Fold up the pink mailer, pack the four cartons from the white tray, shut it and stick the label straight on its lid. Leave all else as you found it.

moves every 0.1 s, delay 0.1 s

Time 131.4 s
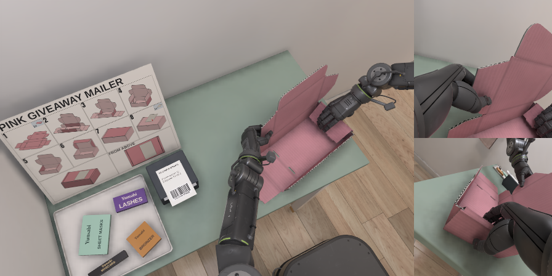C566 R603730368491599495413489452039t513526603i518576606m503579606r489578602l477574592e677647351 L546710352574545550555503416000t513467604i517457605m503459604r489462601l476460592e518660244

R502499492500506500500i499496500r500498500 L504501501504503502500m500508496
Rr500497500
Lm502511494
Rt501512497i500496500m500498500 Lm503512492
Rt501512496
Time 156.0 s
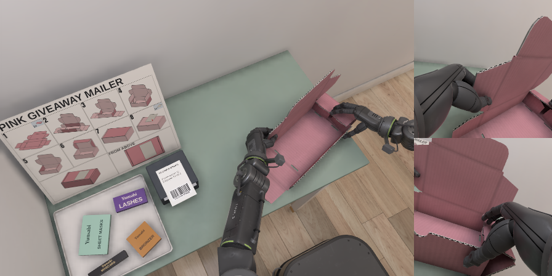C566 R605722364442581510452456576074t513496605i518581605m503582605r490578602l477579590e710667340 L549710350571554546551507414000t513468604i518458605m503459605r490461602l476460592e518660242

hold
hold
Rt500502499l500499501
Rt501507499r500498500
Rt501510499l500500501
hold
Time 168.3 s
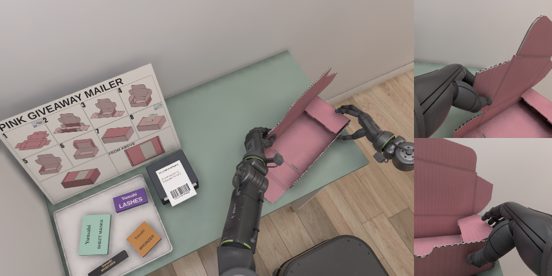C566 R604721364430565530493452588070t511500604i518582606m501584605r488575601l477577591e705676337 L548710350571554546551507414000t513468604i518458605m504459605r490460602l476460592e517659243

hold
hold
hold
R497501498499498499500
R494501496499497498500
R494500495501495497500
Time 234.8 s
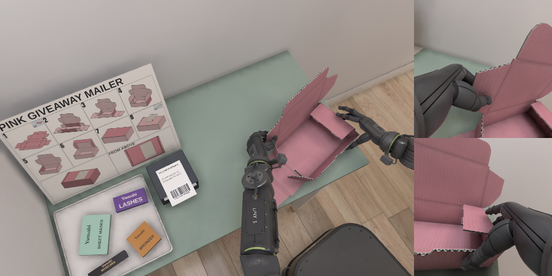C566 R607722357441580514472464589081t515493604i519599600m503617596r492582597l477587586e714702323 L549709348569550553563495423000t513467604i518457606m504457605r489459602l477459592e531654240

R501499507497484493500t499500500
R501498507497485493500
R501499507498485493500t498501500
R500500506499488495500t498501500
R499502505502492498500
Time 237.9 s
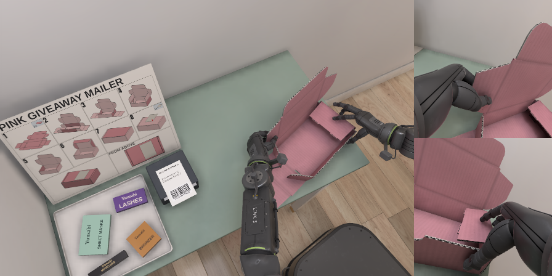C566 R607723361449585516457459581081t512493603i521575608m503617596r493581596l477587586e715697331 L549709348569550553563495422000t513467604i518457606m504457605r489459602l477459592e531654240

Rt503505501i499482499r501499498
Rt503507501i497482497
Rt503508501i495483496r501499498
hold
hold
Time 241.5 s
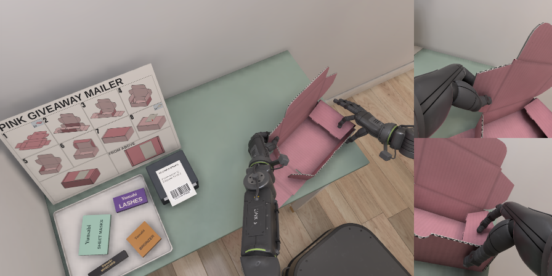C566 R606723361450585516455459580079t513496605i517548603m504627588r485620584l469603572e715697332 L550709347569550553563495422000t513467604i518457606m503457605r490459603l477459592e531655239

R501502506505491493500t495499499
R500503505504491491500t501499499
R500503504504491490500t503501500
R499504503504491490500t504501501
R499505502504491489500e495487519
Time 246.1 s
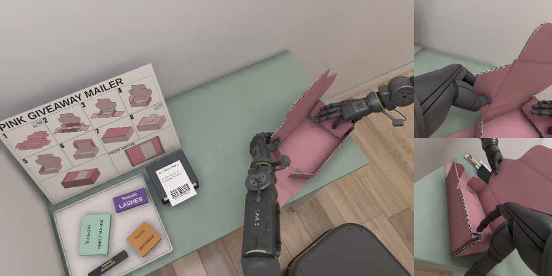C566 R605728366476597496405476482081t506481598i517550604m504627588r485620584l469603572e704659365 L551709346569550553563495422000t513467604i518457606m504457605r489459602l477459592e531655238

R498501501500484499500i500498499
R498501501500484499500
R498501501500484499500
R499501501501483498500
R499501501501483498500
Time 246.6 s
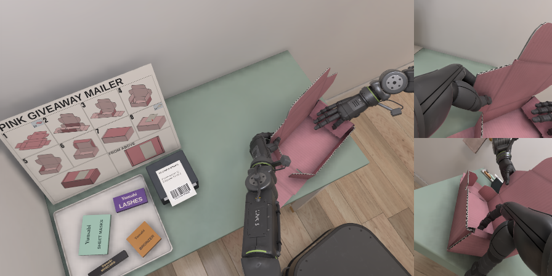C566 R604728366479597490412477458081t506481598i518549603m504627588r485620584l469603572e700665364 L551709347569550553563495422000t513467604i518457606m504457605r489459602l477459592e531655238

R498501502501483498500
R498501502501484498500
R498500501501484498500
R499500501501488499500
hold
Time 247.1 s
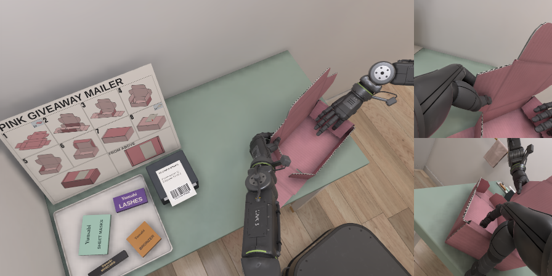C566 R604729367485598487425480437081t506481598i518549603m504627588r485620584l469603572e691666364 L551709347569550553563495422000t513467604i518457606m504457605r489459602l477459592e531655238

hold
hold
Rt496498499m500497503r501497503l501498502
Rt494503501m500490509r502486512l503497505
Rt496511504m499485512r503485511l504497504
Rt500519506m499484512r502484510l502496505
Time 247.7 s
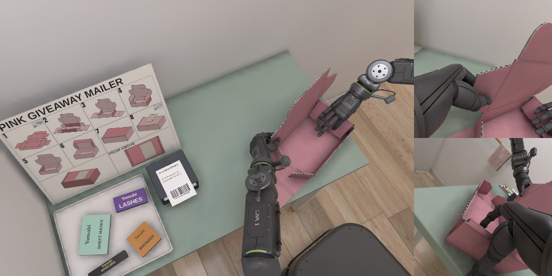C566 R604729367486598487427480434081t502480598i518549603m504623592r486615588l470601574e689666364 L551709347569550553563495422000t513467604i518457606m504457605r489459602l477459592e531655238

Rt502518505m499483510r500483508l499487510
Rm499482508r498483507l495486510
R501500500t501506501m499481507r498482505l495485509
Rt501505500m499481505r500482503l499485506
Rt502507500m500481503r501482502l502485505
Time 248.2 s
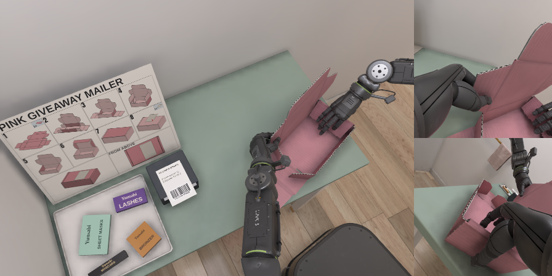C566 R604729367486598487427480434057t503502604i518549603m502595609r486587603l467585587e689666364 L551709347569550553563495422000t513467604i518457606m504457605r489459602l477459592e531655238

Rm501481501r502482500l505486504
Rm501481500r502483499l505486502
Rm501481498r502485498l505486501
Rm501484497r501487498l504488500
Rt508500500i500506502m501480494r501495499l504503499
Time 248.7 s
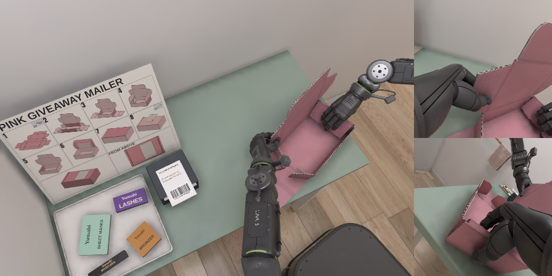C566 R604729367486598487427481434035t505509604i518549603m503563611r489559603l473561593e689666364 L551709347569550553563495422000t513467604i518457606m504457605r489459602l477459592e531655238

R502501502500498500500t508504500m500484495r500494500l502501499
R503501503500497500500t506506500m500493497r500495500l501495499
R505501505500497501500t502508500r500494500l500495499
R506500505499497501500t500505500i500498500m500495498r500494500l500493500
R506500505498498502500t500507499i500495499m500493497r500496499l500491500
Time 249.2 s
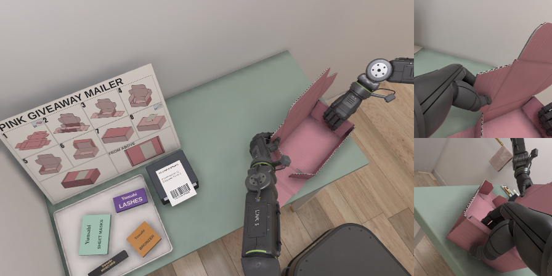C566 R604729368486598486429480432025t512513604i518555605m503548607r489548603l477555592e689666363 L551709347569550553563495422000t513467604i518457606m504457605r489459602l477459592e531655238

R506500505498499502500t501509498i500494498l500491500e500499501
R505500504498500502500t501507499r501497499
R504499504498500502500t501507499i500495499m501493498l501494500
R503499503l501498499
R503499503t500505499i500496500m501493498r500498499l501497499
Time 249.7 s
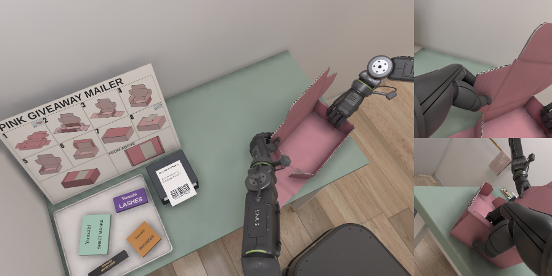C566 R606729369484597484431477431011t513523603i518548604m503543605r490545602l476546592e689667364 L551709347569550553563495422000t513467604i518457606m504457605r489459602l477459592e531655238

Rt500506499i500497500m500492498l501496499 L502505499
Rt501507499i500497500l501497499
Ri500497500m501492497l502496499
Rt501508498i500497499
Rm502492496
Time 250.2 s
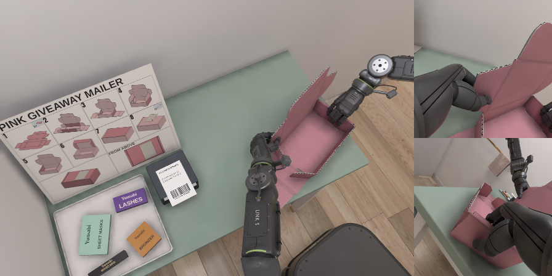C566 R606729370483597483432475431006t513524604i518543604m502542607r490544602l475546593e689667363 L551709347569550553563495422000t513467604i518457606m504457605r489459602l477459592e531655238

Ri499498499
Li497528483m500502499r502506497
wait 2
R502500502t502517494i500493497m501489493r500497499l502496498 L503505498
R503500503500500500500t504530487i500486494m502485491r501496498l502495498 L504505497
Rt505536481i499483491m502483489r501495498
hold
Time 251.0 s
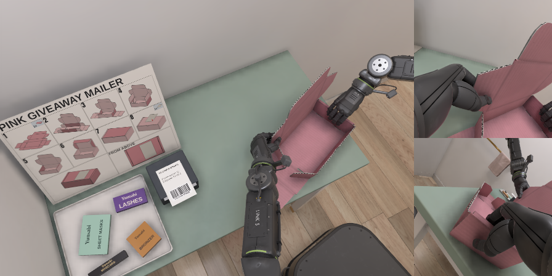C566 R607729370483597482432476431004t513525603i516542604m504542607r489544602l476546593e689667363 L551709346569550553563495422000t513467604i518457606m503456605r489458602l477459592e531655238

Rt506536480i500481490
Rm503482488r501495498
Rt505535481
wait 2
R502501501504501497500 Lm500503499r501505498
R501503500507501493500
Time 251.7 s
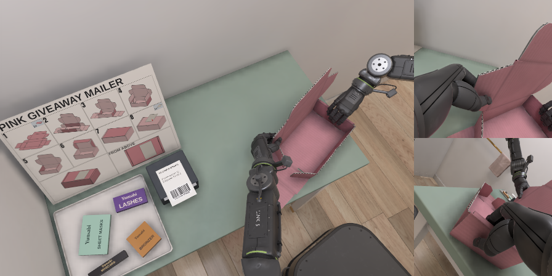C566 R607729370483597482432476430003t513526603i517542604m503542607r490544602l476546593e689667363 L552709346569550553563495422000t513467604i518457606m503456605r489458602l477459592e531655238

R501504500510501490500
R501504500511502489500
R501505500512501488500
R501506500512501488500
R502506500511501489500t506536480i498483490m503481487
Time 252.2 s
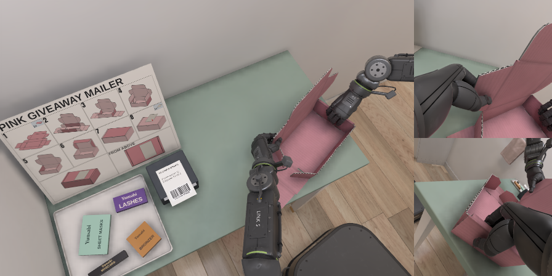C566 R606729370498600498430497428003t513526603i517541604m503541607r490543602l476543592e687662365 L552709346569550553563496422000t513467604i518457606m503456605r489458603l477459592e531656238

R502506500508501492500
R503506501505501495500r500498499l501500500
hold
R504505502
hold
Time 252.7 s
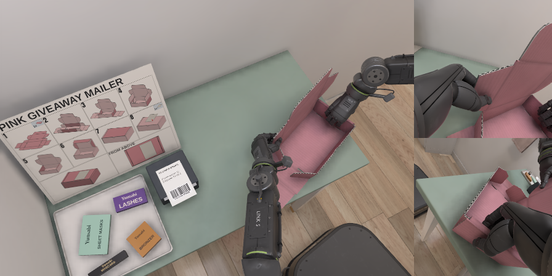C566 R606730370506600507430509429003t513525604i518540604m503541606r490542601l477543591e684659366 L552709346569550553563496422000t513467604i518457606m503456605r489458603l477459592e531656238

hold
Rt502521492i499492496m501490494r500499500
Rt500499500i500499500m500499500r500499500
Ri500501500m500501500r500501500l500501500
Rt500499500i500501500m499501500r500502500l500502500
Rt500498500i500501499m500501499r500502500l499502500
Rt500497500i500501499m499501499r500502500l499502500
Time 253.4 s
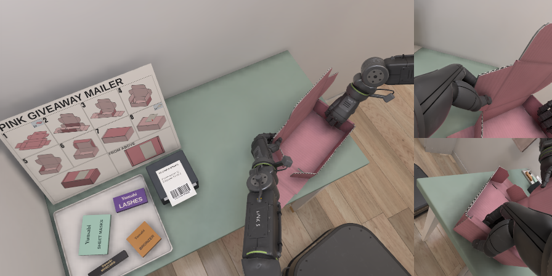C566 R607730370507600507430510429008t513523604i519543605m504544607r490544602l477544592e685659366 L552709346569550553563495422000t513467604i518457606m503456605r489458603l477459592e531655238

Rt500494500i500510500m499511499r500511500l500514500
Rt500492500i500517500m500518498r500516500l501519500
Rt500495501i500519500m500517498r500511500l501514500
Rt500500501i498514500m501513498r500506500
Ri498505500m501501500
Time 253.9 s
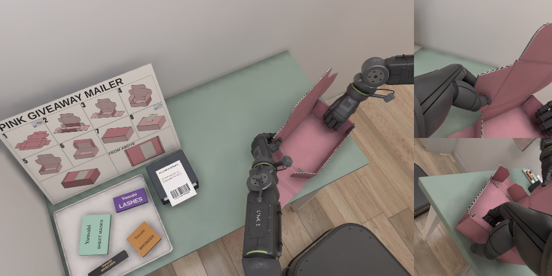C566 R607731370507599507430510429032t513516604i519560604m503561605r490559602l477561592e685659366 L552709346569550553563495422000t513467604i518457606m503456605r489458603l477459592e531655238

Ri499497501m500496501
Ri500494501
Rt500501500
Rm500498500r499500500
hold
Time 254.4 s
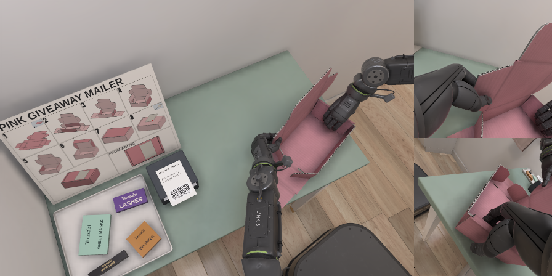C566 R607731370507599507430510429031t513518605i517561605m503562605r490561602l477562592e685659366 L552709346569550553563495422000t513467604i518457606m503456605r489458603l477459592e531655238

hold
hold
R500490500m501498500r501500500
R500480500e501487504
R500469500
R500466501499500500500 Lm501504498
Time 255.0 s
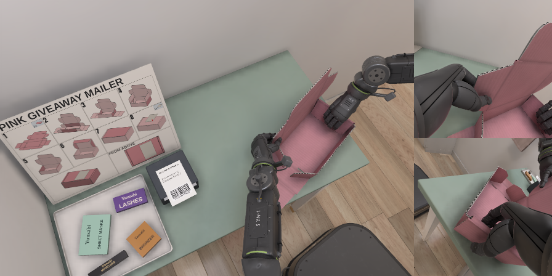C566 R607728370507599507430510429030t513518605i517561605m504561605r490561602l477562592e685658367 L552709346569550553563495422000t513467604i518457606m503456605r489458603l477459592e531655238

R501473506496500504500
R503483512492500508500m499499500
R504491517489500511500
R504495517488500511500
R503500512492500508500m500501500
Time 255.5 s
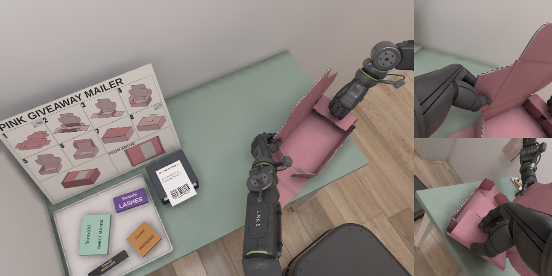C566 R607717373499600500430500429029t513518605i517560605m503559605r490561602l477562592e689655368 L552709346569550553563495422000t513467604i518457606m504456605r490458603l477459592e532655238

R502504505
R500504501499500501500
hold
hold
hold
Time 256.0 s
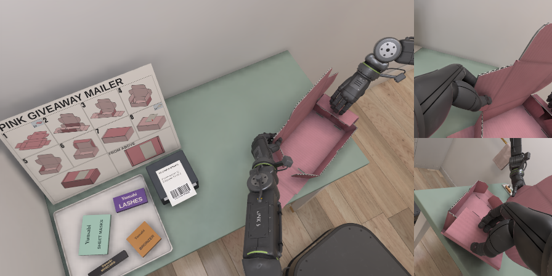C566 R608717376492599492430489429029t513518605i518560605m503560605r490561602l477562592e689658367 L552709346569550553563495422000t513467604i518457606m504456605r490458603l477459592e532655238

R500493500
R501485500500501500500
R503482499498507501500
R506487499495513502500e519493502
R508491499493518502500e525495500
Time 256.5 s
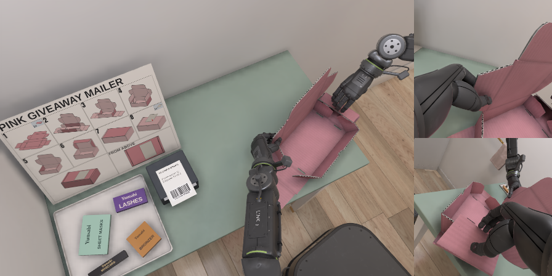C566 R608713376491599491427488433029t513518605i517560605m503560605r490561602l477562592e691656367 L551709346569550553563495422000t513467604i518457606m504456605r490458603l477459592e531655238

R509493499492520503500
R509494499492521503500
R509494499492521503500
R509494499492521503500
R509494498492520503500
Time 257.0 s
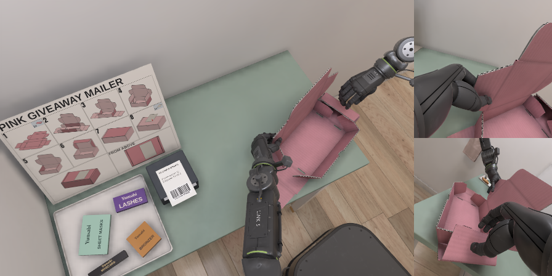C566 R612710376484597484411478460029t513518605i517560605m503560605r490561602l477562592e703655367 L552709346569550553563495422000t513467604i518457606m504456605r490458603l477459592e531655238

R509494499492520503500
R508494498492520503500
R508494498493520503500
R508494498493519503500
R506496498495514503500
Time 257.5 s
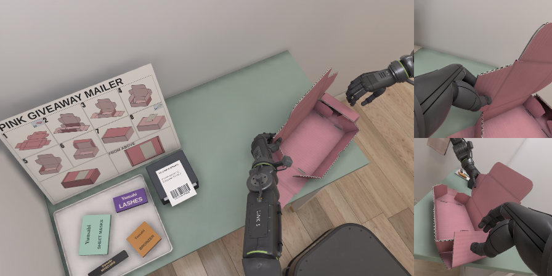C566 R615707375473594479405471492029t513518605i517560605m503560605r490561602l477562592e715653364 L552709346569550553563495422000t513467604i518457606m504456605r490458603l477459592e531655238

R503498499
hold
hold
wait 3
R499500499
hold
